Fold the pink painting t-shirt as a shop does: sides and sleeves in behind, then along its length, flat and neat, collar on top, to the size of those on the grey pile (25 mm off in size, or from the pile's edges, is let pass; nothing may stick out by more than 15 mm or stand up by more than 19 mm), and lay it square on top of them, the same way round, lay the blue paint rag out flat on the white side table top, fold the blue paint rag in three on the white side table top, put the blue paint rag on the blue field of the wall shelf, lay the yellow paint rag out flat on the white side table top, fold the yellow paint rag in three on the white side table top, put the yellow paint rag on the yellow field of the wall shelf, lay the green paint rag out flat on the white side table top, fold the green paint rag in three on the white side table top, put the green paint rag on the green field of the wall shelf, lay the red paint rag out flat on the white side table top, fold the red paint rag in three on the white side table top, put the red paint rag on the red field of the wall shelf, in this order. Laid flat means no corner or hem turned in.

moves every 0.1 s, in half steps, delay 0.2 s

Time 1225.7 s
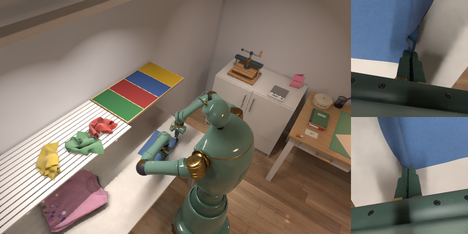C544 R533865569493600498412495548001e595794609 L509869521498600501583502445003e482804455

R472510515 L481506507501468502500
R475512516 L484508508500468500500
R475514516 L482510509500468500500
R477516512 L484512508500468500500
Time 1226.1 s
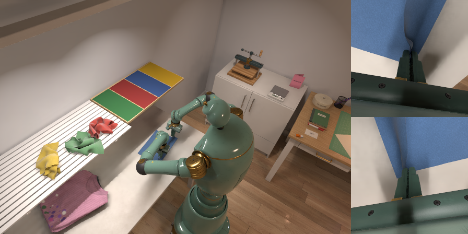C544 R526867573493600498412495548001e591795607 L504870523498600501595502470003e482804456

R478518509 L484512505500470500500
R479520511 L484512505500468500500
R480522510 L487514506501468502500
R484524508 L489514505501468502500
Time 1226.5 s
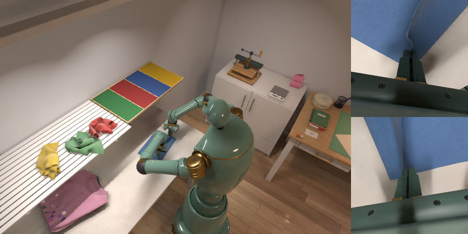C544 R521871575493600498412495548001e588797605 L501872525498600500600502490003e483805457

R488522507 L492514503500470500500
R493512504 L497508502500482500500
R498504501
hold
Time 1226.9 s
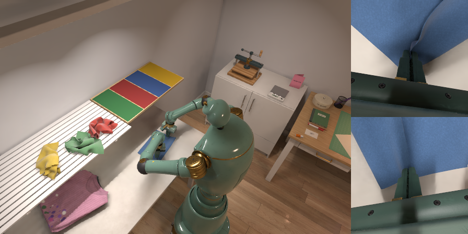C544 R517876577493600498412495548001e586800602 L498875526498600499599502515003e484806458

hold
hold
hold
R497498502500500500514 L490500495500500500513
R490498504500500500526 L478500490500500500530
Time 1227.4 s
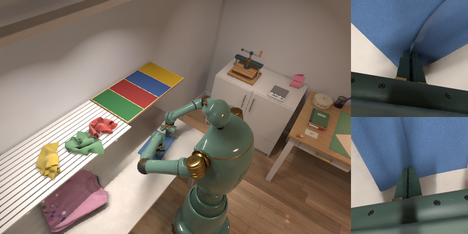C544 R517876577493600498412494548001e586801602 L498876526498600499598502517003e484806458

R484494505 L468494490
R484486505 L465484489
R490468506 L473466491
R492456505500502500528 L481454496500500500522
